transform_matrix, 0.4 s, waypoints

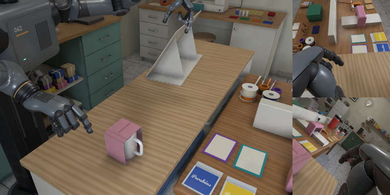R 493 -315 179, 34 -2 -94, 94 -2 34, 54, tips 17 -2 123, 28 94 125, 6 44 75, -13 40 67. L 620 261 315, -29 -43 -86, -92 -10 37, 55, tips 17 2 123, 28 -94 125, 6 -44 75, -13 -40 67. Camera 855 -725 616, -29 79 -54, 94 35 0
right matrix: 0.024 0.940 0.342 0.493 1.000 -0.019 -0.018 -0.315 -0.011 0.342 -0.940 0.179; gripper: 0.054; thumb: 0.017 -0.002 0.123; index: 0.028 0.094 0.125; middle: 0.006 0.044 0.075; ring: -0.013 0.040 0.067
left matrix: 0.246 -0.924 -0.293 0.620 -0.898 -0.104 -0.428 0.261 0.365 0.368 -0.855 0.315; gripper: 0.055; thumb: 0.017 0.002 0.123; index: 0.028 -0.094 0.125; middle: 0.006 -0.044 0.075; ring: -0.013 -0.040 0.067

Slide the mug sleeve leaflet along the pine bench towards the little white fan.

right thumb: 0.017 -0.001 0.124; index: 0.028 0.093 0.126; middle: 0.006 0.044 0.076; ring: -0.013 0.041 0.067
left matrix: 0.075 -0.941 -0.329 0.641 -0.923 0.060 -0.381 0.418 0.379 0.332 -0.864 0.317; gripper: 0.054; middle: 0.006 -0.044 0.074
